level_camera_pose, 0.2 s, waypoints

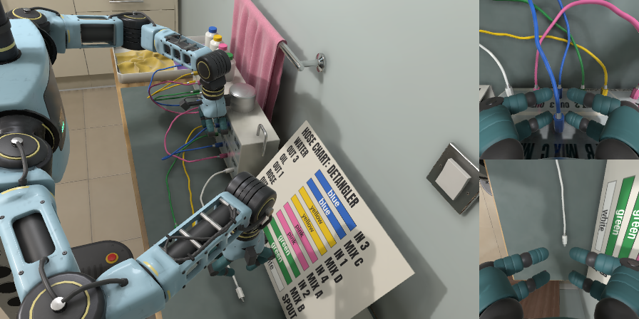R 66 680 385, 0 100 0, 94 0 34, 24, tips 19 -20 109, 19 20 109, -19 20 109, -19 -20 109. L -8 697 825, 4 100 1, -32 0 95, 16, tips 19 17 109, 19 -15 109, -19 -16 109, -19 16 109. Base. Camera 1590, 7 69 72, 99 -10 0
R516670346500600500594500534024t500500500i500500500m500500500r500500500 L498674456504600501468500595016t500500500i500500500m500500500r500500500 B500500500

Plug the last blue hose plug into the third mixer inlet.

Ri500501499r500499499 L497674456504600501468500595021t500502500i500498499m500498500r500502500
